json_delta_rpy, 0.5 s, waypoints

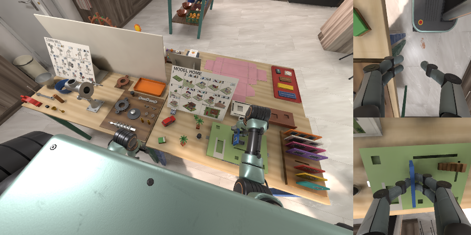R 511 -239 88, 10 -6 -99, -1 -100 6, 2, tips 0 -9 145, 12 10 146, -12 10 145. L 233 276 48, 0 0 -100, -100 5 0, 35, tips 0 27 145, 12 -25 146, -12 -26 146. Base. Camera 115 20 770, 49 15 -86, 30 -96 0

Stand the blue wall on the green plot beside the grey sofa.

{"right": {"position": {"x": 1.5, "y": 1.1, "z": 0.2}, "rotation": {"roll": 0.2, "pitch": -0.6, "yaw": 0.0}, "grip": 0.00, "thumb": {"thumb_x": 0.0, "thumb_y": 14.9, "thumb_z": -7.6}, "index": {"index_x": 0.0, "index_y": -12.5, "index_z": -5.4}, "middle": {"middle_x": 0.0, "middle_y": -12.0, "middle_z": -4.8}}, "left": {"position": {"x": 1.2, "y": 0.1, "z": -0.5}, "rotation": {"roll": 0.1, "pitch": 0.0, "yaw": 0.0}, "thumb": {"thumb_x": 0.0, "thumb_y": 0.9, "thumb_z": 0.0}, "index": {"index_x": 0.0, "index_y": 0.3, "index_z": -0.1}, "middle": {"middle_x": 0.0, "middle_y": 0.7, "middle_z": 0.0}}, "base": {"forward": -0.1, "left": 0.0, "turn_left": 0.0}}
